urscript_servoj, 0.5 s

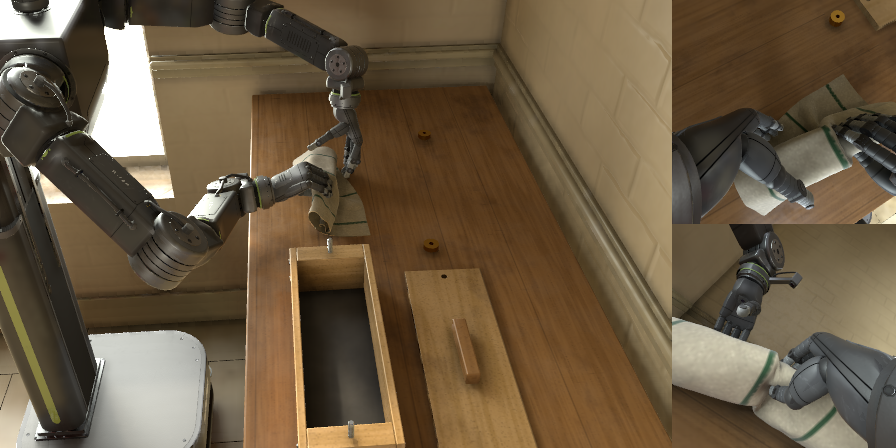R joints 51 33 -97 105 -50 -71 115, 543 -36 58, 80 22 -56, 57 3 82, 7, tips 12 23 104, 18 48 106, 4 38 104, -10 39 102, -23 43 91. L joints 81 21 -94 62 102 -72 49, 557 45 67, -65 -33 -68, -73 5 68, 81, tips 13 10 103, 18 -90 104, 3 -90 105, -11 -90 102, -24 -87 86. Torso joints 736. Base. Camera 474 -1210 893, 6 78 -62, 100 -8 0
servoj([0.8837, 0.5846, -1.6944, 1.8340, -0.8727, -1.2317, 2.0081]) # right
rq_move(233) # right
set_thumb([0.012, 0.023, 0.104]) # right
set_index([0.018, 0.048, 0.106]) # right
set_middle([0.004, 0.038, 0.104]) # right
set_ring([-0.010, 0.039, 0.102]) # right
set_little([-0.023, 0.043, 0.091]) # right
servoj([1.4105, 0.3592, -1.6419, 1.0841, 1.7827, -1.2555, 0.8502]) # left
rq_move(0) # left
set_thumb([0.013, 0.010, 0.103]) # left
set_index([0.018, -0.090, 0.104]) # left
set_middle([0.003, -0.090, 0.105]) # left
set_ring([-0.011, -0.090, 0.102]) # left
set_little([-0.024, -0.087, 0.086]) # left
set_torso([0.736])
set_base([0.000, 0.000, 0.0000])

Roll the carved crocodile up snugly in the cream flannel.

servoj([0.8835, 0.5850, -1.6941, 1.8347, -0.8730, -1.2319, 2.0091]) # right
rq_move(254) # right
set_thumb([0.014, 0.038, 0.100]) # right
set_index([0.017, 0.037, 0.102]) # right
set_middle([0.004, 0.037, 0.103]) # right
set_ring([-0.010, 0.038, 0.102]) # right
set_little([-0.023, 0.043, 0.092]) # right
servoj([1.3874, 0.3320, -1.6484, 1.0374, 1.7806, -1.2644, 0.8342]) # left
set_index([0.017, -0.089, 0.104]) # left
set_little([-0.024, -0.088, 0.086]) # left
set_base([0.000, 0.000, -0.0005])
